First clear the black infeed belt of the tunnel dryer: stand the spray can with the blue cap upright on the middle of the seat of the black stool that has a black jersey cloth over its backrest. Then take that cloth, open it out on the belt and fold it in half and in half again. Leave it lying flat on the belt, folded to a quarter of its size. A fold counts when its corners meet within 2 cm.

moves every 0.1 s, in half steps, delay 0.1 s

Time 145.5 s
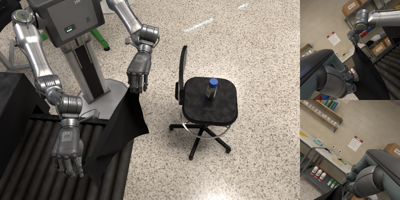C555 R423708318504582443505443418000t515548648i527560650m505557649r485558645l467559630e366717428 L470708409487591460528542586000t516455649i526441649m505442650r485443645l467440630e476727513

hold
hold
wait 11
R500504504e507496500 L500504504e501502498
R498518503e507508500 L500518504e501516498
R498536503e506526502 L500536504e500534500
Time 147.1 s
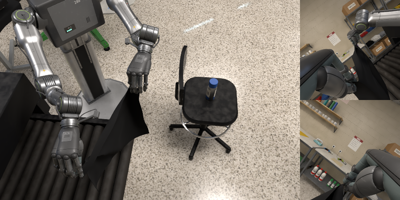C555 R423708318504582443505443418000t515548648i527560650m505557649r485558645l467559630e366718428 L470708409487591460528542586000t516455649i526441649m505442650r485443645l467440630e476728513

R500552504e506540502 L500552504e499548502
R501554503e506544502 L501556503e499550502
R500550504e506542502 L500550504e500548500
R500544504e506538502 L501546506e501544498
R498542506e507536500 L500542507e501542498
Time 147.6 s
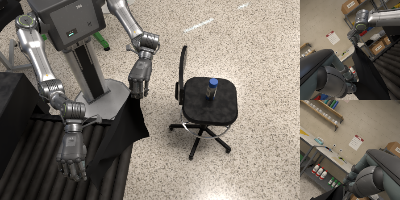C555 R423718318504582443505443418000t515548648i527560650m505557649r485558645l467559630e366727428 L470718409487591460528542586000t516455649i526441649m505442650r485443645l467440630e475738513

R500540504e507534500 L501542506e501542498
R500542504e507536500 L500544504e501542498
R498538503e507532500 L501540503e502538497
R498524503e508522498 L500526504e503528495
hold
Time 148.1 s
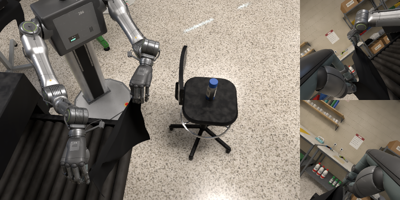C555 R423729318504582443505443418000t515548648i527560650m505557649r485558645l467559630e366738428 L470729409487591460528542586000t516455649i526441649m505442650r485443645l467440630e475748513

hold
hold
hold
R500500504
hold
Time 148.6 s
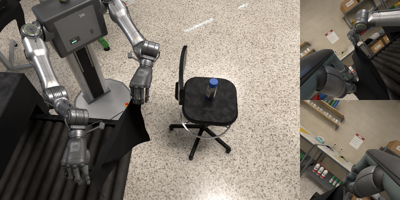C555 R423730319504582443505443418000t515548648i527560650m505557649r485558645l467559630e366740428 L470730409487591460528543586000t516455649i526441649m505442650r485443645l467440630e476750513

hold
hold
hold
hold
hold
